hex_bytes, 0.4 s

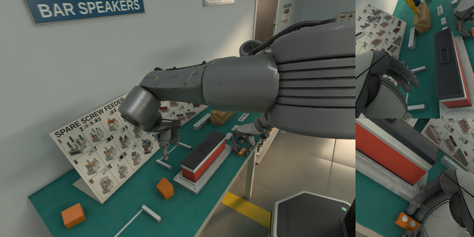R 221 548 643, -1 100 1, -73 -2 68, 25, tips 15 31 134, 26 72 136, 7 71 135, -11 43 72. L -66 387 491, 0 100 0, -25 0 -97, 65, tips 12 -11 134, 26 -91 136, 7 -91 135, -11 -43 71. Base. Camera 565, -5 49 87, 99 11 0

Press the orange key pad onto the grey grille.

800800800800800800D5E8068437F18007C97F37FF7E27F38028007F180080080080080080060B800800800800800800800800800800800800800800800
